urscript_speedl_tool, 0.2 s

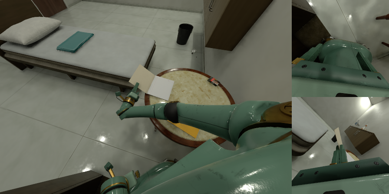R -62 516 415, 31 -4 95, 47 -86 -19, 0. L -95 613 -98, 1 100 0, 88 0 48, 110. Camera 1064, 0 85 52, 100 0 0

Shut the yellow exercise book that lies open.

speedl(in_tool([0.030, 0.044, -0.036, -0.16, -0.13, 0.68]), a=5) # right
rq_move(255) # right
speedl(in_tool([0.000, 0.000, 0.000, 0.00, 0.00, 0.00]), a=5) # left
rq_move(0) # left
